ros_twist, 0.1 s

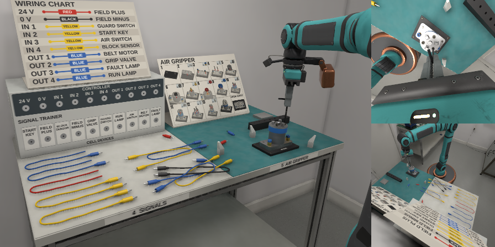R 586 -44 173, 0 0 -100, 93 -38 0, 4. Base. Camera -397 497 485, 92 -17 -35, -17 -98 2

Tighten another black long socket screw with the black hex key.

twist: {linear: {x: -0.007, y: 0.016, z: 0.062}, angular: {x: 0.00, y: 0.01, z: 0.75}}
gripper: {position: 0.000}
cmd_vel: {linear: {x: 0.000, y: 0.000}, angular: {z: 0.00}}
